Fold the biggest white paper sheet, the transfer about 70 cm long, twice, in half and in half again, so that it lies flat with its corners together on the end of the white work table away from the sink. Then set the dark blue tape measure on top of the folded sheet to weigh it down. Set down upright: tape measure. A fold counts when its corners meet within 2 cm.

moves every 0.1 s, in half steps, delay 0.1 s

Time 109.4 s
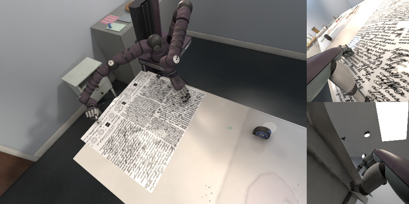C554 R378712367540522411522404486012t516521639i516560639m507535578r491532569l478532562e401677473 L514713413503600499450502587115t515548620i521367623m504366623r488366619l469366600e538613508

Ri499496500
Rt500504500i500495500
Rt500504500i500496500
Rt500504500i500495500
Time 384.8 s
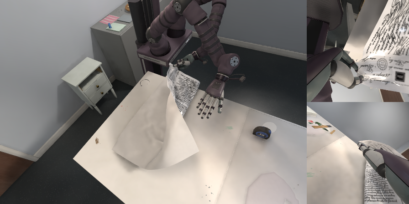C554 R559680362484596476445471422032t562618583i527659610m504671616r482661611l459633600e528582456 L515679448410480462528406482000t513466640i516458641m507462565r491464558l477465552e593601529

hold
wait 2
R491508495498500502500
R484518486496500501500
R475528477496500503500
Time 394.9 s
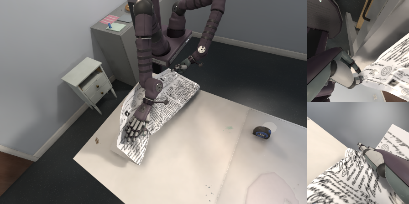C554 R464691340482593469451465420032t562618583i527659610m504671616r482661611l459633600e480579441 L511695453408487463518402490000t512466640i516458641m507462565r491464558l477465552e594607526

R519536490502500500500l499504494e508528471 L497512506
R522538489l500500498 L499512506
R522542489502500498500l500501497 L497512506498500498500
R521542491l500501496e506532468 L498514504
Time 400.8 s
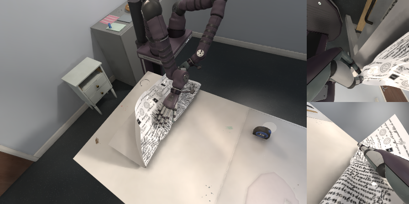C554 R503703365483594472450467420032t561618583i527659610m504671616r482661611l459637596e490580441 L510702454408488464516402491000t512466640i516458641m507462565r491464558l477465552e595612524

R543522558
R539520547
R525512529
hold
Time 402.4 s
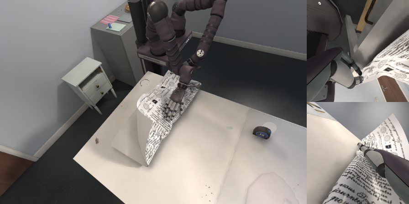C554 R513708377483595472451468419032t561618583i527659610m504671616r482661611l459637596e496581440 L510702454408488464516402491000t512466640i516458641m507462565r491464558l477465552e595612524

hold
hold
hold
hold
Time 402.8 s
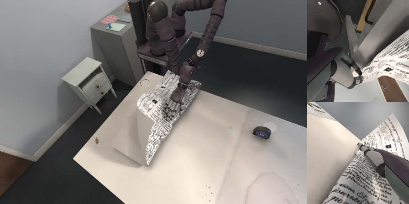C554 R513708377483595472451468419032t561618583i527659610m504671616r482661611l459637596e496581440 L510702454408488464516402491000t512466640i516458641m507462565r491464558l477465552e595612524

hold
hold
hold
hold
hold
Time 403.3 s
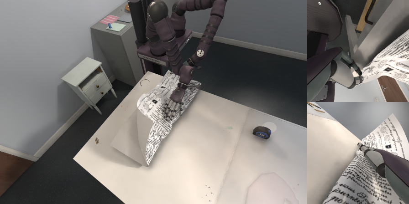C554 R513708377483595472451468419032t561618583i527659610m504671616r482661611l459637596e496581440 L510702454408488464516402491000t512466640i516458641m507462565r491464558l477465552e595612524

R500508498
R500518496
R499530492
R497536492
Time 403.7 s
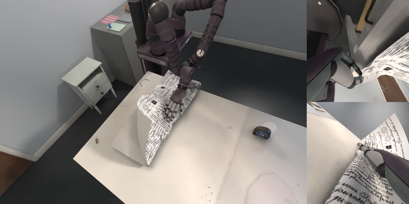C554 R513710376483595472451467419032t561618583i527659610m504671616r481661611l459637596e497583439 L510702454408488464516402491000t512466640i516458641m507462565r491464558l477465552e595612524

R499540492
R501542492
R503542490
R505540491r501499502
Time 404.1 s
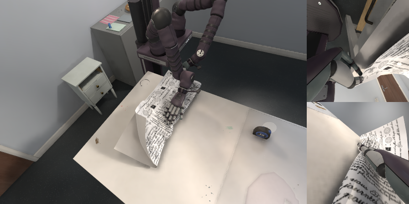C554 R513717374483594472451467420033t561618583i527662607m504671616r481662610l459637596e500588434 L510702454408488464516402491000t512466640i516458641m507462565r491464558l477465552e595612524

R505538491i501497503
R505528493i500499500
Rr499500500
R502506502r500500499
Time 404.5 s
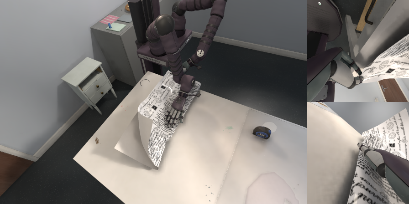C554 R514724372483595472451467419032t561618583i527659610m504671616r482661611l459637596e503594431 L510702454408488464516402491000t512466640i516458641m507462565r491464558l477465552e595612524

R502500502
Ri501500501
hold
Rm501499501
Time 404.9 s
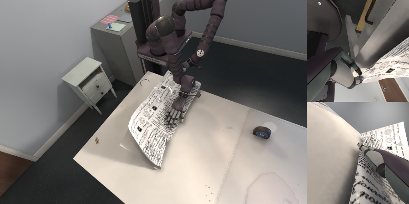C554 R514724372483594472451467420032t561618583i527660609m504671616r482661611l459637596e503594430 L510702454408488464516402491000t512466640i516458641m507462565r491464558l477465552e595612524

hold
Rl500499501
Rm501499501
hold
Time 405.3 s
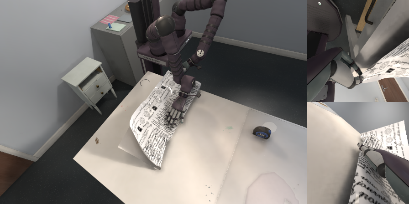C554 R514724372483594472451467420032t561618583i527660610m504671616r482661611l459636596e503594430 L510702454408488464516402491000t512466640i516458641m507462565r491464558l477465552e595612524

hold
hold
hold
hold
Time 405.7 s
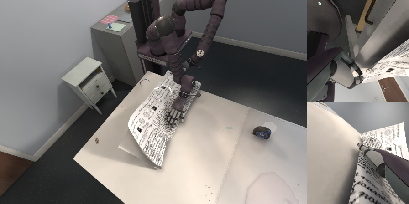C554 R514724372483594472451467420032t561618583i527659610m504671616r482661611l459636596e503594430 L510702454408488464516402491000t512466640i516458641m507462565r491464558l477465552e595612524

hold
hold
hold
hold
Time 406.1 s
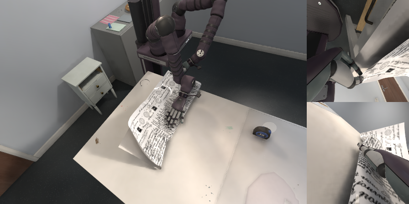C554 R514724372483594472451467420032t561618583i527659610m504671616r482661611l459636596e503594430 L510702454408488464516402491000t512466640i516458641m507462565r491464558l477465552e595612524

Ri500499500
hold
R498494498
R497490492
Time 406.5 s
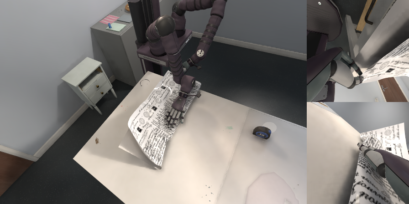C554 R514724372483594472451467419031t561618583i527659610m504670616r482661611l459636596e503594430 L510702454408488464516402491000t512466640i516458641m507462565r491464558l477465552e595612524

R494486483i500500501
R493488479i500501500m501500500
R493492477
R493496479m500501500
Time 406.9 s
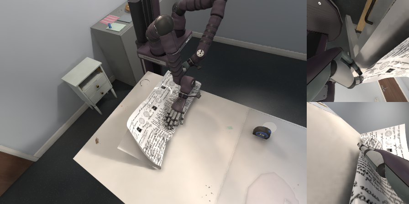C554 R513722369483595472451468419032t561618583i527659610m505670616r482661611l459636596e502594430 L510702454408488464516402491000t512466640i516458641m507462565r491464558l477465552e595612524

R493496479m499500500
R493496477e502504498
R493496477m500501498
R493498477m500503495
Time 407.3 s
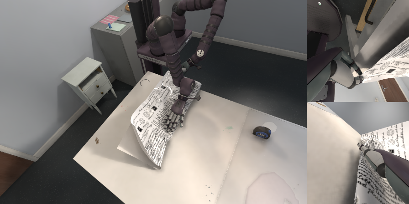C554 R512722365483595472451467419031t561618583i527660610m504668620r482661611l459636596e502594430 L510702454408488464516402491000t512466640i516458641m507462565r491464558l477465552e595612524

R493498477
R493498477
R494496481
Rm501504494
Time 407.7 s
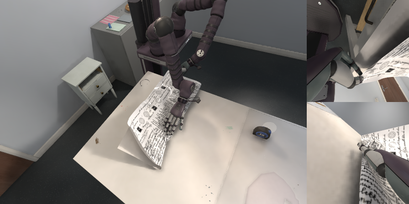C554 R511722360483595472451467419031t561618583i527660610m504668620r482661611l459636596e502595429 L510702454408488464516402491000t512466640i516458641m507462565r491464558l477465552e595612524

Rm501504495
Rm501504494
Rm501505493
Rm501505492
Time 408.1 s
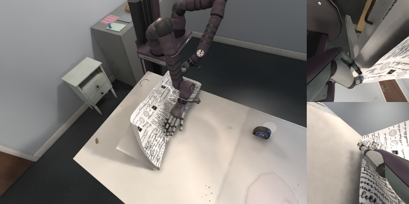C554 R511722359483595472450467420031t561618583i527660610m504669619r482661611l459636596e501595429 L510702454408488464516402491000t512466640i516458641m507462565r491464558l477465552e595612524

Rm501505491
R500498502m501506490
Rm501506489
Rm501502497
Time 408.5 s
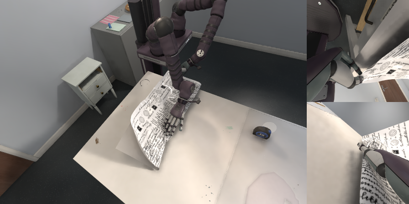C554 R511722359483595472450467420034t561618583i527660610m504674611r482661610l459636596e501595429 L510702454408488464516402491000t512466640i516458641m507462565r491464558l477465552e595612524

Rm500498503
Rm500494509
Rm499497505
Rm499497504
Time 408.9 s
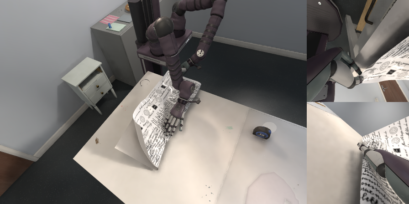C554 R511722359483595472451467419033t561618583i527660610m505672613r482661610l459636596e501595429 L510702454408488464516402491000t512466640i516458641m507462565r491464558l477465552e595612524

Rm500498503
Rm500498503
hold
Rm500499502
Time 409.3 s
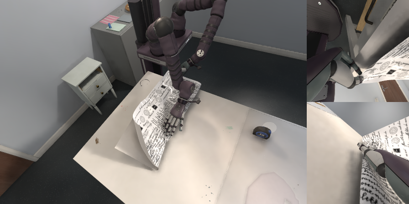C554 R511722359483595472451467419032t562618583i527660610m504671616r482661610l459636596e501595429 L510702454408488464516402491000t512466640i516458641m507462565r491464558l477465552e595612524

hold
hold
hold
hold
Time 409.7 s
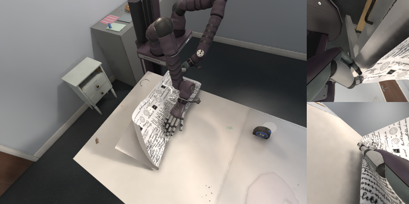C554 R511722359483594472451467419032t562618583i527660610m504671617r482661610l459636596e501595429 L510702454408488464516402491000t512466640i516458641m507462565r491464558l477465552e595612524

R497498496m500499501
R494498487
R490496481m501498501
R489496478m502499500
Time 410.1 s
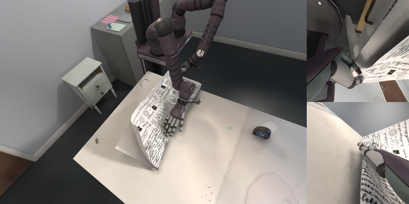C554 R510722358483594472451467420032t562618583i527660610m502670618r482661610l459636596e501596429 L510702454408488463516402491000t512466640i516458641m507462565r491464558l477465552e595612524

R489494478
R489496478m503502498
R488494480m500501499
R488496482
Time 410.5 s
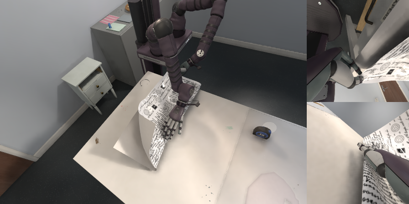C554 R509722354483595472451467419031t562618583i527660610m505669617r482661610l459636596e500596428 L510702454408488464516402491000t512466640i516458641m507462565r491464558l477465552e595612524

R488494482m500502499
R490496483m502502498r499500501 L497500506
R493496489m502502498
Rm500499500r500500501
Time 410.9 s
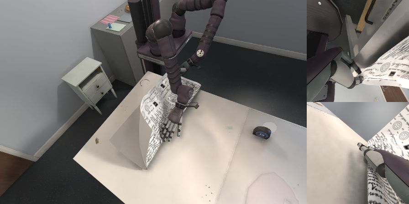C554 R507721350483594472450467420032t562618583i527660610m504670618r482662611l459636596e500597428 L510703454408488464516402491000t512466640i516458641m507462565r491464558l477465552e595612524

R498496500
Rm500499500
Rm500499501r500502497
Rm500504495
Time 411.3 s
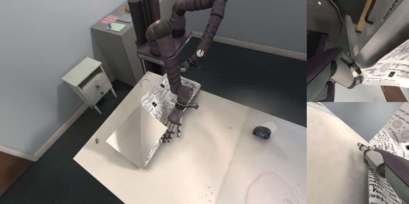C554 R506721350483595472451467419029t562618583i527660610m504665623r482662611l459636596e499597428 L510703454408488464516402491000t512466640i516458641m507462565r491464558l477465552e595612524

Rr500502496
Rr500502496
Rr500501498
Rr500501498
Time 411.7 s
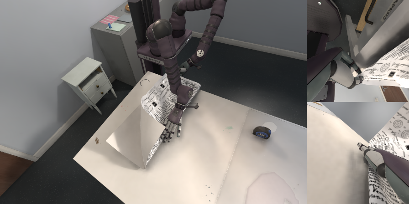C554 R506721350483595472451467419030t562618583i527660610m504667621r482660613l459636596e499597428 L510703454408488464516402491000t512466640i516458641m507462565r491464558l477465552e595612524

Rm500504495
hold
Rr499503496
Rm500499500
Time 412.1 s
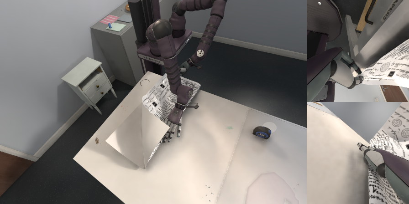C554 R506721350483595472451468419030t562618583i527660610m504667621r482658615l459636596e499597428 L510703454408488464516402491000t512466640i516458641m507462565r491464558l477465552e595612524

hold
Rm500504494r500504495
hold
Rr500504495
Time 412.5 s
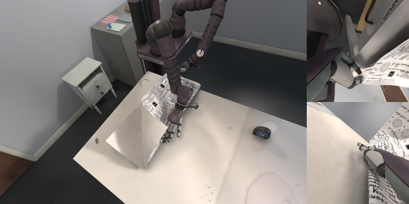C554 R506721350483595472451468419029t562618583i527660610m504666623r482659614l459636596e499597428 L510703454408488464516402491000t512466640i516458641m507462565r491464558l477465552e595612524

hold
hold
hold
hold
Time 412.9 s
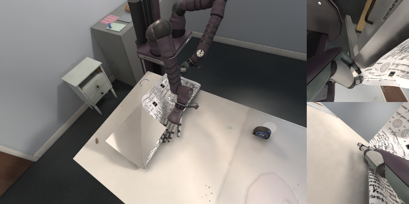C554 R506721350483595472451468419030t562618583i527660610m504667622r482660613l459636596e499597428 L510703454408488464516402491000t512466640i516458641m507462565r491464558l477465552e595612524

hold
hold
hold
hold
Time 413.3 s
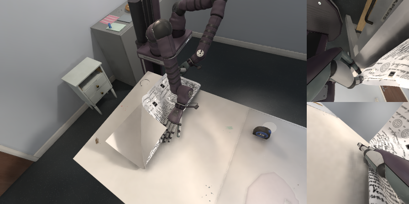C554 R506721350483595472451468419030t562618583i527660610m504667622r482660613l459636596e499597428 L510703454408488464516402491000t512466640i516458641m507462565r491464558l477465552e595612524

hold
hold
hold
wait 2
R495484505500496500500
